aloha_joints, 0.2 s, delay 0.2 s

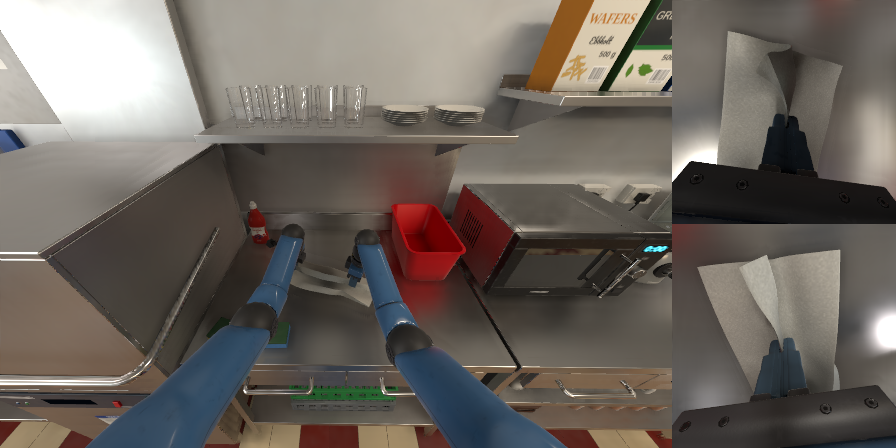R joints -12 46 59 8 -99 -55, 689 -59 40, 8 15 -99, -93 37 -1, 3. L joints -6 53 44 -10 -82 -105, 774 182 41, 29 14 -95, 90 -37 22, 3. Torso joints 671. Camera 119 1 714, 82 1 -58, 1 -100 0
[-0.104, 0.932, 0.769, -0.176, -1.426, -1.824, 0.03, -0.205, 0.810, 1.030, 0.134, -1.732, -0.960, 0.03, 0.671]

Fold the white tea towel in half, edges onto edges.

[-0.105, 0.949, 0.714, -0.178, -1.379, -1.815, 0.00, -0.201, 0.815, 0.983, 0.133, -1.688, -0.968, 0.03, 0.671]
